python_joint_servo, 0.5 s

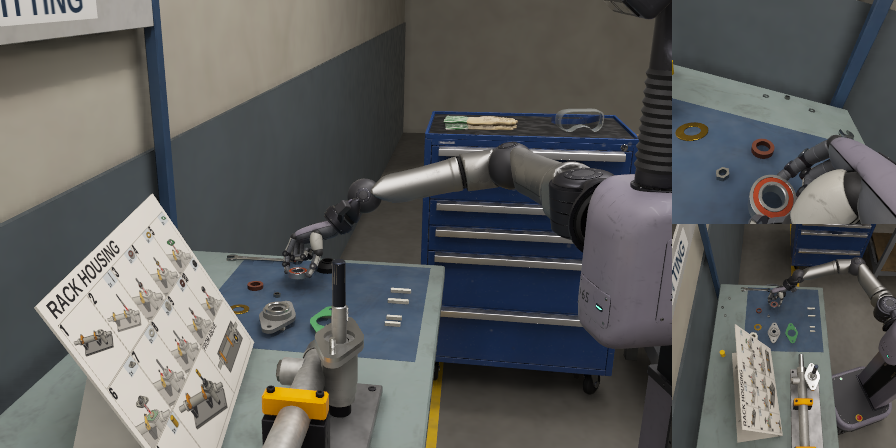R joints 82 93 84 84 -68 -29 22, 498 -480 34, 31 47 -83, 83 -55 0, 23, tips 13 14 104, 12 63 105, 5 37 56, -8 34 50. Torso joints 735. Base. Camera 593 850 572, -12 -94 -31, -99 13 -1
arm.servo_j([1.433, 1.627, 1.462, 1.464, -1.192, -0.513, 0.391])
arm.gripper.move(0.023)
arm.move_thumb(0.013, 0.014, 0.104)
arm.move_index(0.012, 0.063, 0.105)
arm.move_middle(0.005, 0.037, 0.056)
arm.move_ring(-0.008, 0.034, 0.050)
torso.move(0.735)
base.move(0.000, 0.000, 0.000)

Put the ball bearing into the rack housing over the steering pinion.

arm.servo_j([1.443, 1.635, 1.473, 1.475, -1.200, -0.533, 0.396])
arm.gripper.move(0.008)
arm.move_thumb(0.014, 0.031, 0.101)
arm.move_index(0.015, 0.047, 0.101)
arm.move_middle(0.005, 0.037, 0.053)
arm.move_ring(-0.008, 0.034, 0.048)
